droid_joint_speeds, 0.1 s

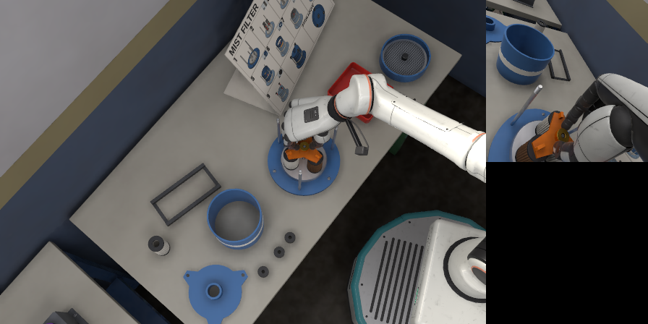R joints 30 5 111 26 52 -86, 574 -171 995, 0 -1 -100, 95 30 0, 9, tips 21 44 177, 22 88 179, 9 62 105, -14 57 94, -30 56 85. Torso joints 461. Camera 474 298 2308, 18 -27 -95, -95 -29 -9

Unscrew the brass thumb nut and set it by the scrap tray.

[0.00, 0.00, 0.00, 0.00, 0.00, 0.00, 1.00, 0.010, 0.038, -0.009, 0.006, -0.036, -0.015, 0.000, 0.000, -0.030, 0.001, 0.000, -0.031, 0.000, 0.000, -0.020, 0.000]
